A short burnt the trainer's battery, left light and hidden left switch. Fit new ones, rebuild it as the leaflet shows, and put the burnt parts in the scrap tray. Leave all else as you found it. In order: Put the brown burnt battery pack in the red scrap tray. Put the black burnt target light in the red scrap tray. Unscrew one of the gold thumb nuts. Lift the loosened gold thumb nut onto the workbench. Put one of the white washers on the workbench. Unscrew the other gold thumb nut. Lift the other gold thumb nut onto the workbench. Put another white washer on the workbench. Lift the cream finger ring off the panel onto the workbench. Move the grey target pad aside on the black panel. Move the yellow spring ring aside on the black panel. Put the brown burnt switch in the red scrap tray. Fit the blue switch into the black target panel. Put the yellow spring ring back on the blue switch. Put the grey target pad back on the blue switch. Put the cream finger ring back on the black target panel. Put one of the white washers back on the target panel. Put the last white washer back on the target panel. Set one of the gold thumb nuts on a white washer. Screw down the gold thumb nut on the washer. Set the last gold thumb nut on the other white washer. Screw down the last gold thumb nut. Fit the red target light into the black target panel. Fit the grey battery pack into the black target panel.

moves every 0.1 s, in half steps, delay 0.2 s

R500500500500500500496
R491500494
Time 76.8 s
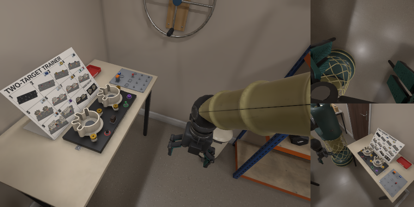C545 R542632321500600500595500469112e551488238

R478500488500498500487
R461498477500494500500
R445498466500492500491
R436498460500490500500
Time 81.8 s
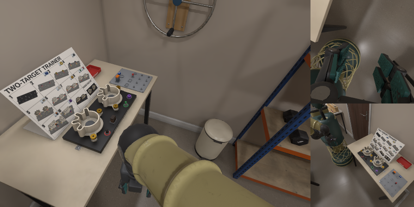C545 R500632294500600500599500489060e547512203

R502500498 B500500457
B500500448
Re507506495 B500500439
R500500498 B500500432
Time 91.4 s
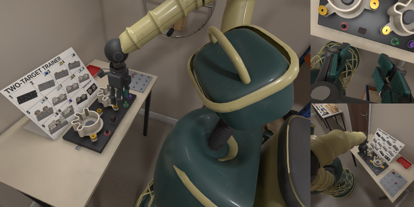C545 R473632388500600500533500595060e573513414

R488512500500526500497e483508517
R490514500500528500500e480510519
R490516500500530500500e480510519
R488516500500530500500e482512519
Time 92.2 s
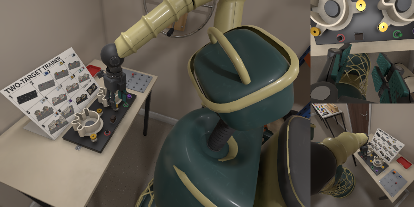C545 R469638389500600500565500576054e566517421

R488514500500530502497e483492481
R488514500500528502500e483488473
R490512500502526500500e481488472
R492510501502522500500e485492479
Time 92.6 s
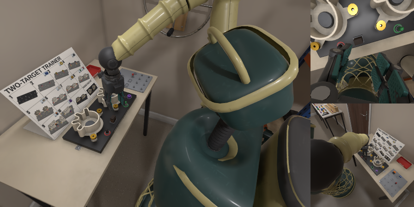C545 R466641389500600500581500559051e562517421

R496506499500514500500e492496486
hold
hold
hold
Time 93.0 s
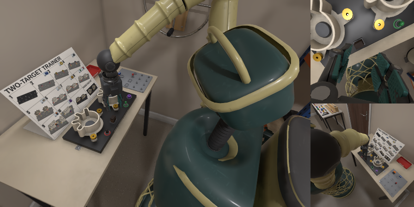C545 R465644389500600500589500545051e558516416

R498502500500506500500
R498506500500512500497
R496510499500520500500
R496514499500528500500
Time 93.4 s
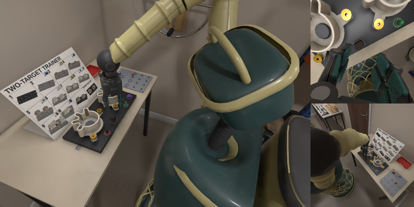C545 R464644389500600500591500542051e558515416

R496514499500530500500
R496514499500530500497
R496514499500530500500
R496514497500528500500e485494473
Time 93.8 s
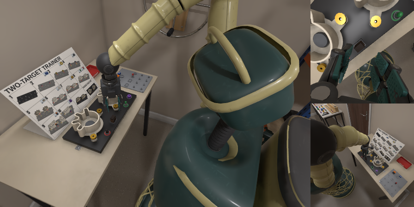C545 R464647389500600500597500522045e555513410

R496514499500528500500e484494475
R496514499500530500497e483494473
R496514499502530500500e483494469
R494514499500530500500e481496468
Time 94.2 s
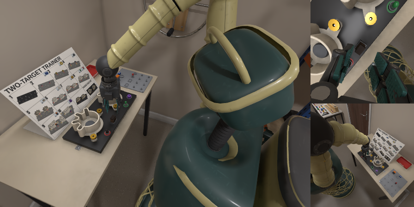C545 R463650389500600500600500500042e551512403

R496514499500530500500e481496470
R496514499500528500500
R496510499500520502500
R498506500500512500500
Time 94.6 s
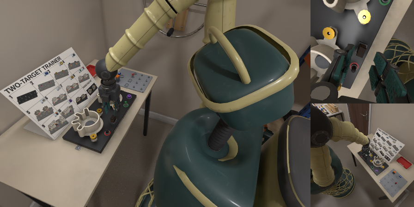C545 R462653389500600500597500477042e547511396

R500502500500506500500
hold
hold
R500508500500500500497
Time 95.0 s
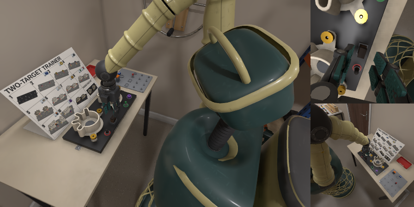C545 R461655389500600500595500468042e545511393

R500518498
R498530498500500500497
R500536500500500500496
R500540500
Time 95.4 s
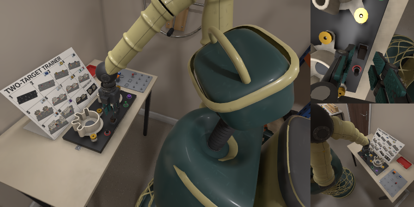C545 R461657389500600500595500468037e543511393

R502540498
R500530498e475508502
R500516500e485506503
R500508500e494502501
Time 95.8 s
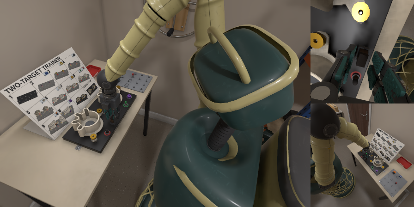C545 R461666389500600500595500468035e536513393

R500502500e498500500
Re502500500
hold
R500500500500500500465
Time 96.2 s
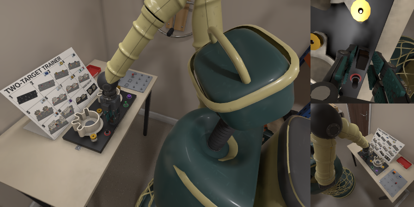C545 R461668389500600500595500468035e533514393

hold
hold
hold
hold
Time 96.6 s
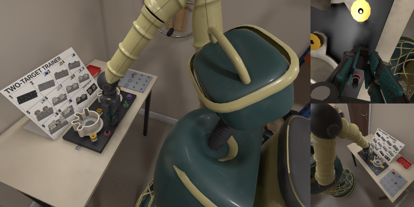C545 R461668389500600500595500468017e534514393

hold
R500496500
hold
R500492500
R500488500
R500488500
R500490498
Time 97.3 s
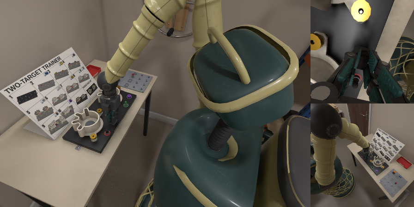C545 R461667389500600500595500468017e534514393

R500484498
R500476500
R500474500
R500476500e522494502
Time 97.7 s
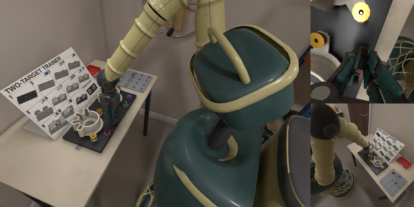C545 R461664389500600500595500468017e537513393

R500480500e516496503
R500488500e510496502
R500494498e504498501
Re502500500
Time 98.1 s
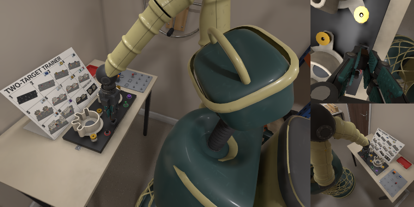C545 R461659389500600500595500468017e541511393

hold
hold
R503482509500496500500
R507464518500490500500
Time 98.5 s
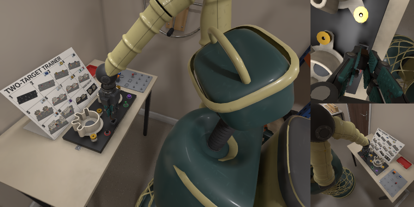C545 R461658389500600500595500468017e542511393

R514454533500484500500e554496536
R517454550500476500500e562500552
R521470563500472500500e556508563
R524488569502470500500e545514567
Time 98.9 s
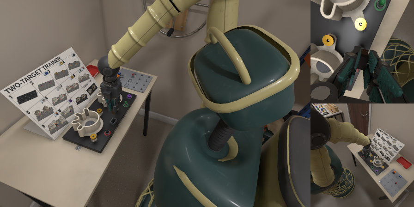C545 R463651394500600500598500478017e549511397

R524496571502468498500e541520568
R524498571502468498500
R526498572500468498500
R526496572500468500500
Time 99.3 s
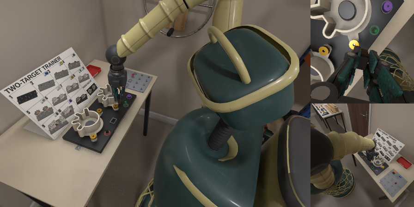C545 R469647410500600500600500501017e561514413

R524496571502466500500e550530564
R526496572502466498500e548532561
R524496571502468498500e547532557
R521496573502468500500
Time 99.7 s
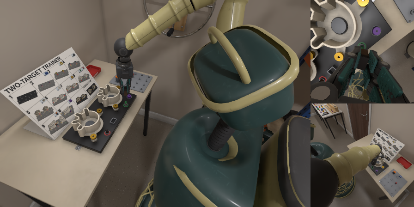C545 R474646426500600499596501527017e572520427

R519502575502468500500
R515506578500468498500e531542552
R510508581500468498500e529546556
R510508581502468500500e527544552
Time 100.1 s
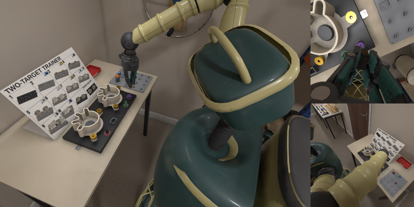C545 R479646442499600500587501549017e583528440

R512506581502468500500e526542545
R510506581502468500500e525544543
R510508581502466500500e521544540
R511508577502468498500e518540536
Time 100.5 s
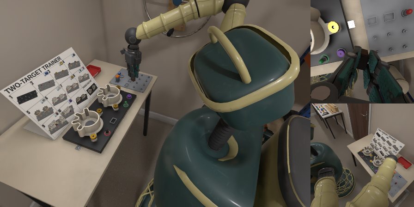C545 R482648460500600499572501569017e590538452

R506506556502478498500e512532526
R502502535502486500500e505518515
R499500516502492500500
hold
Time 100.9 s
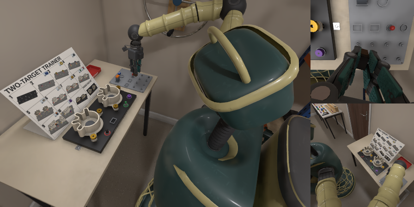C545 R483650475500600500557500582017e594548460

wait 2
R500498498
hold
R500498498
hold
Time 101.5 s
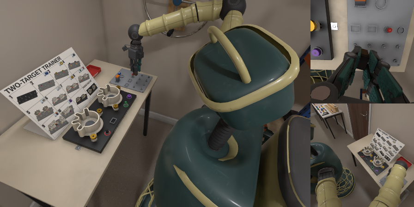C545 R483650476500600500555500584017e595548461

hold
R481500503500498500500
R460502509500496500500
R436506519500494500500e435506511
R416508526500492500500e418510514
R409510530500492500500e410512512
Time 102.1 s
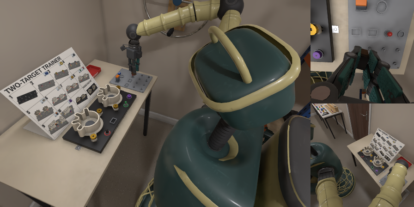C545 R479650477500600500554500584017e590548461

R409510530502492502500e411514510
R410510529502492502500e413518509
R407510530502492502500e411522507
R405510530502492502500e410526504
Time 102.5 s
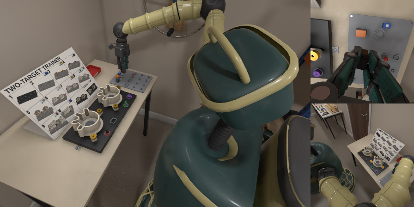C545 R460652484501600500548500588017e570551464

R405508530500492502500e413530501
R405508530502490502500e411532498
R407510532502490502500e411536496
R407508530502492502500e412538494
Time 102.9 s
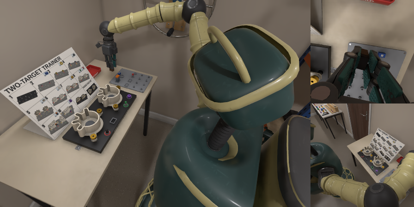C545 R440654490501600499543500590017e550556465

R408508528502492502500e414544493
R408508528502492502500e411546488
R414510529502492502500e413550486
R433506523502494502500e435540488
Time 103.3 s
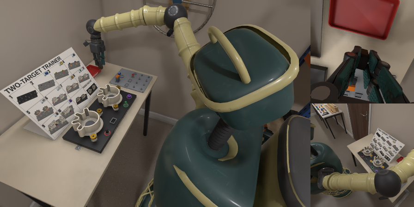C545 R419656497501600499536500593017e529566464

R459504513502496500500e461526491
R481498505
hold
hold
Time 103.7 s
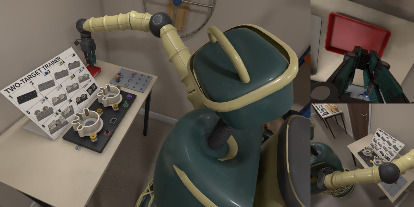C545 R404658502501600499532500595017e514575461

hold
hold
R497504504
R495512507
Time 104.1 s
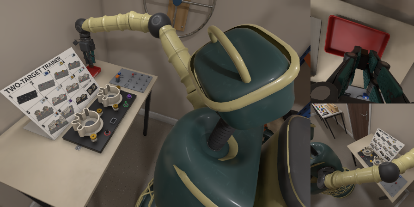C545 R404658502500600500532500595017e514575461

R492522513
R489526516
R489528516
R492528513
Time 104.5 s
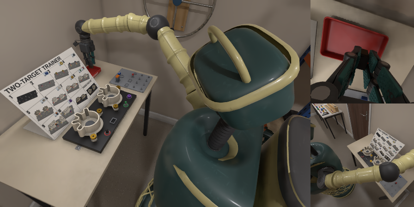C545 R402662504501600500532500595017e512577461

R497524508
R500522502
R500520498
R500518498
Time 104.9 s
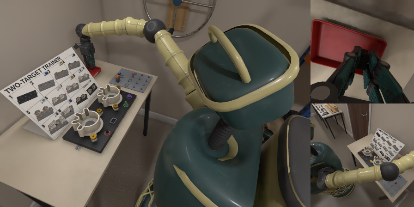C545 R401668507501600500532500595017e509582462

R500512500
R500508500
hold
hold
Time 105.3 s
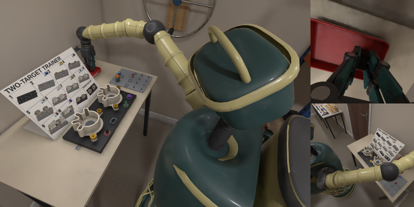C545 R401672507500600500532500595017e508584462

hold
R500498498500500500514
R500500498500500500513
hold
hold
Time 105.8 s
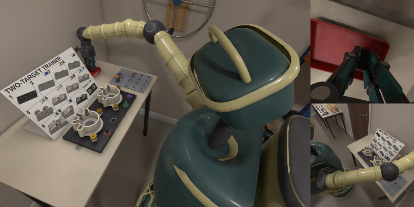C545 R401672507500600500532500595018e508584462

hold
hold
R498488500
R498476500
R500462498
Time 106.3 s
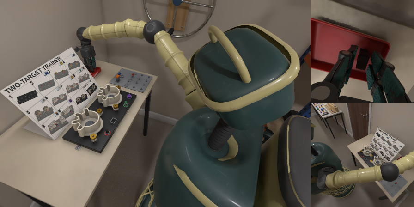C545 R401672507500600500532500595030e508584462

R503452496e513482496
R514448492e524474500
R526450488
R546448480500500500500
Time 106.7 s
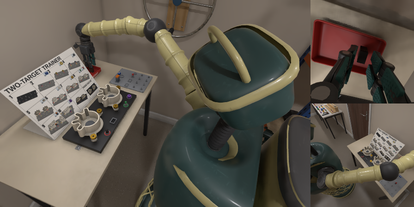C545 R401665507500600500532500595030e509581461

R564450473500500500503
R576464471
R582482474e588458518
R585494477
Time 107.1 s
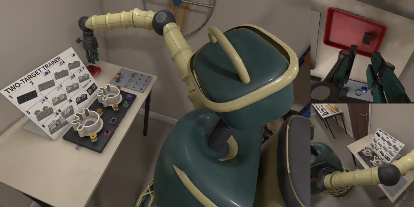C545 R411654503500600501532500595033e521570462

R589498477498500500504
R590496475
R588494475e588478510
R587498477e588484510
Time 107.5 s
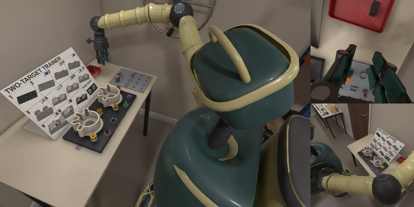C545 R429652497499600501532500595037e541560465

R585500481498500498503e582488509
R564498483e560492505
R539498489
R517500495
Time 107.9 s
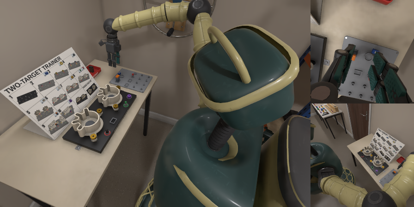C545 R449651493499600500532500595040e561556467

R504500499
hold
hold
R505496481
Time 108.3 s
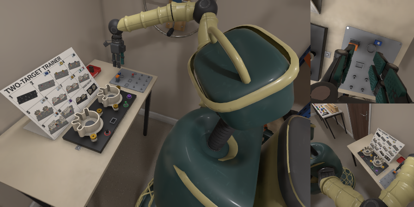C545 R454651491500600500532500595040e566555467

R511494461
R518490436
R523486417e527474483
R526484409e530474481
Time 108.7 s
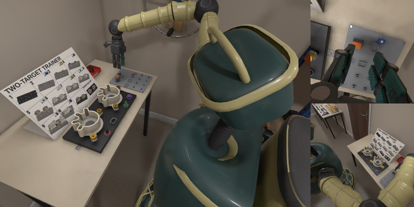C545 R456650485500600500532500595040e569552465

R524486409e524474480
R517492407e512474478
R509496406e500474476
R505498405e492474474
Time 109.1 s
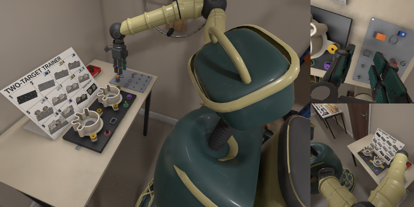C545 R460648468500600500532500595040e573548462

R501498405e487472473
R501498405e483472473
R501500405e481474470
R499500404e479474470
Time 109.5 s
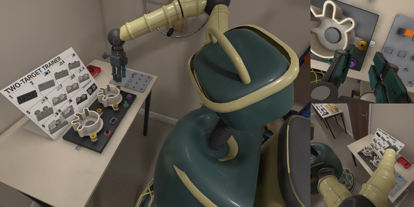C545 R462647447500600501532500595040e572541456

R499500404e475474469
R501498405e473474467
R501498403e474474465
R501498405e472474463
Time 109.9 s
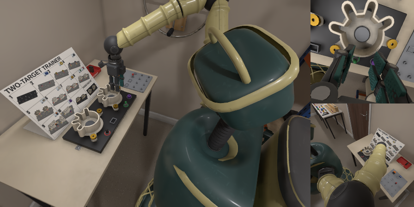C545 R462647423500600501532499595040e565533446

R498500406e469476460
R497504406e463478459
R492510407498500500497e455480457
R486522410e443484457
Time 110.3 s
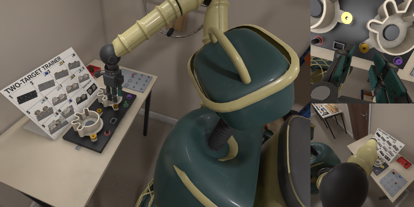C545 R462647405500600501532499595040e560528439

R481532415498500502496e433488455
R478536417e429492453
R480536417e430496451
R485528436e448500462
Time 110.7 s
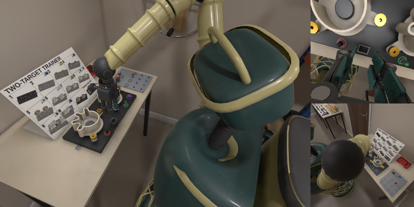C545 R460652386500600501532499595035e547524428

R491516462
R495506483
hold
hold
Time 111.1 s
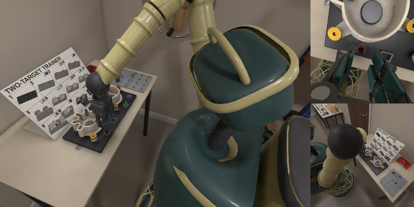C545 R457658372500600500532500595035e536523419

hold
hold
hold
R500500500
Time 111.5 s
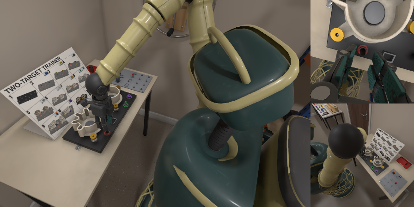C545 R456658371500600500532500595035e535523419

R500502502
hold
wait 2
R500504500
R500512500500500500497
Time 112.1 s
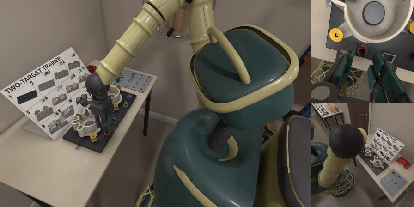C545 R456658372500600500532500595035e535523419

R500524498
R500530498500500500495
R500532500
R500534500
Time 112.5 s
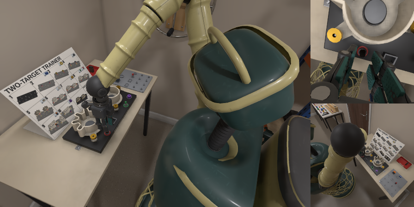C545 R456662371500600500532500595030e533524418

R500534498e472510495
R500530498e476508496
R500522500e483506495
R500514500e489504496
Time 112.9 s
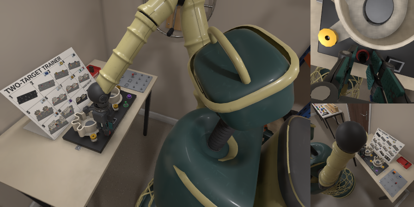C545 R456670371500600500532500595030e527525417

R500506500e494502497
Re498500498
hold
hold
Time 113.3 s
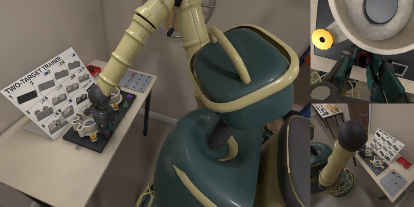C545 R456672371500600500532500595030e525526416

R500500500500500500470
hold
hold
hold
hold
